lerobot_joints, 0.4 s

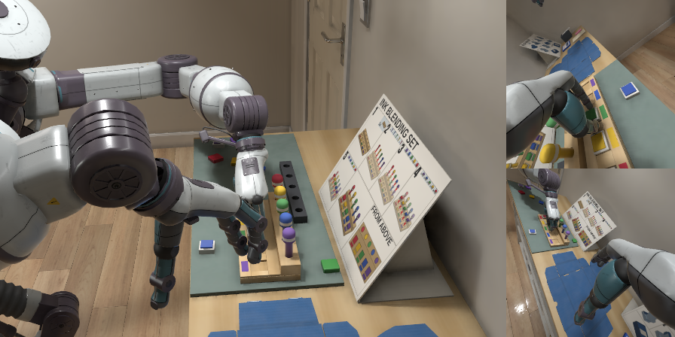R joints 88 112 -34 101 127 -74 -32, 499 -636 291, 0 0 -100, 87 50 0, 119, tips 21 -14 152, 30 130 154, 6 130 155. L joints 122 19 -83 101 93 -58 -19, 653 -209 49, 9 -3 -100, 11 99 -2, 17, tips 21 -30 153, 23 -80 155, 9 -55 84. Torso joints 280. Base. Camera 443 -1235 763, 18 86 -48, 98 -22 -3
{"right_j1.pos": 88.0, "right_j2.pos": 112.3, "right_j3.pos": -34.3, "right_j4.pos": 100.8, "right_j5.pos": 127.0, "right_j6.pos": -74.5, "right_j7.pos": -32.0, "right_grip.pos": 100, "right_thumb_x.pos": 21.3, "right_thumb_y.pos": -13.5, "right_thumb_z.pos": 151.9, "right_index_x.pos": 29.9, "right_index_y.pos": 129.6, "right_index_z.pos": 153.6, "right_middle_x.pos": 5.8, "right_middle_y.pos": 130.3, "right_middle_z.pos": 154.5, "left_j1.pos": 121.8, "left_j2.pos": 19.5, "left_j3.pos": -83.1, "left_j4.pos": 100.6, "left_j5.pos": 93.3, "left_j6.pos": -58.3, "left_j7.pos": -18.6, "left_grip.pos": 14, "left_thumb_x.pos": 21.0, "left_thumb_y.pos": -30.4, "left_thumb_z.pos": 153.1, "left_index_x.pos": 23.0, "left_index_y.pos": -80.4, "left_index_z.pos": 155.2, "left_middle_x.pos": 9.0, "left_middle_y.pos": -55.0, "left_middle_z.pos": 83.6, "t1.pos": 279.5, "forward.pos": 0.0, "left.pos": 0.0, "turn_left.pos": 0.0}

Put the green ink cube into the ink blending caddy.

{"right_j1.pos": 87.9, "right_j2.pos": 112.2, "right_j3.pos": -34.2, "right_j4.pos": 100.7, "right_j5.pos": 126.9, "right_j6.pos": -74.5, "right_j7.pos": -32.0, "right_grip.pos": 100, "right_thumb_x.pos": 21.3, "right_thumb_y.pos": -13.4, "right_thumb_z.pos": 152.0, "right_index_x.pos": 30.0, "right_index_y.pos": 129.5, "right_index_z.pos": 153.6, "right_middle_x.pos": 5.7, "right_middle_y.pos": 130.2, "right_middle_z.pos": 154.5, "left_j1.pos": 121.1, "left_j2.pos": 19.2, "left_j3.pos": -82.6, "left_j4.pos": 99.4, "left_j5.pos": 95.2, "left_j6.pos": -58.9, "left_j7.pos": -19.9, "left_grip.pos": 15, "left_thumb_x.pos": 20.9, "left_thumb_y.pos": -29.6, "left_thumb_z.pos": 153.2, "left_index_x.pos": 23.0, "left_index_y.pos": -81.6, "left_index_z.pos": 155.2, "left_middle_x.pos": 8.9, "left_middle_y.pos": -55.0, "left_middle_z.pos": 83.5, "t1.pos": 279.4, "forward.pos": -0.1, "left.pos": 0.0, "turn_left.pos": 0.0}
